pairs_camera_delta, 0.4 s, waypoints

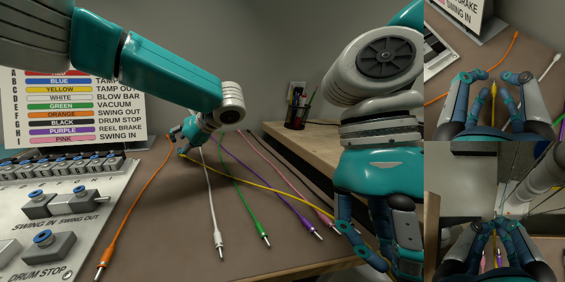R 199 132 151, 9 99 -8, -80 12 58, 2, tips 0 -2 122, 7 0 124, 0 13 123, -12 0 123. L -96 5 447, -61 39 69, 6 -85 53, 32, tips 0 22 123, 23 0 123, 0 -23 123, -23 0 123. Base. Head 0 25. Camera 249, 0 -91 -42

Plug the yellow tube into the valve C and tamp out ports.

R: position x=+0 y=+0 z=+0 grip=-2 thumb thumb_x=+0 thumb_y=+8 thumb_z=-5 index index_x=-18 index_y=+0 index_z=-11 middle middle_x=+3 middle_y=-16 middle_z=-9 ring ring_x=+16 ring_y=+0 ring_z=-9 | L: position x=-1 y=+34 z=+17 rotation rx=-4.8 ry=+5.6 rz=-3.7 grip=+1 thumb thumb_x=+0 thumb_y=+0 thumb_z=+0 index index_x=+0 index_y=+0 index_z=+0 middle middle_x=+0 middle_y=+0 middle_z=+0 ring ring_x=+0 ring_y=+0 ring_z=+0 | base forward=+0 left=+0 turn_left=+0.0
